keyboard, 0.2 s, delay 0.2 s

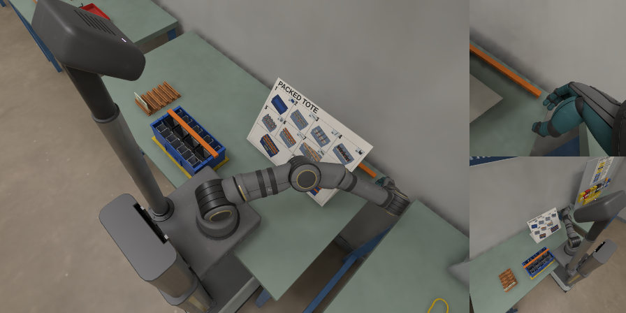R 534 984 470, -14 95 27, 73 -8 68, 35, tips 13 15 105, 18 63 106, 4 63 106. Base. Camera 1031, 0 85 52, 100 0 0

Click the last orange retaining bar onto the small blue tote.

> d1 w3
